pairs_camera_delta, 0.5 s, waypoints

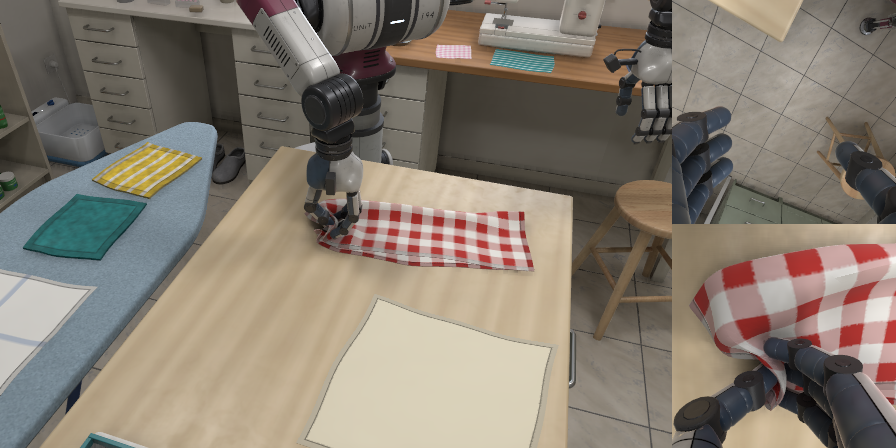R 2 -1 1036, 3 79 61, 99 5 -12, 0, tips 0 -13 144, 23 -6 144, 0 5 147, -23 -2 144. L 547 -188 1071, 0 79 61, -10 -61 79, 83, tips 0 51 145, 23 -50 147, 0 -50 146, -23 -50 146. Camera 660, 0 -79 -61

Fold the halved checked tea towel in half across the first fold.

R: position x=+1 y=-19 z=-14 thumb thumb_x=+0 thumb_y=+22 thumb_z=-12 index index_x=+0 index_y=-6 index_z=-4 middle middle_x=+0 middle_y=-15 middle_z=-7 ring ring_x=+0 ring_y=-7 ring_z=-4 | L: position x=+0 y=+0 z=+0 grip=-1 thumb thumb_x=+0 thumb_y=+0 thumb_z=+0 index index_x=+0 index_y=+0 index_z=+0 middle middle_x=+0 middle_y=+0 middle_z=+0 ring ring_x=+0 ring_y=+0 ring_z=+0
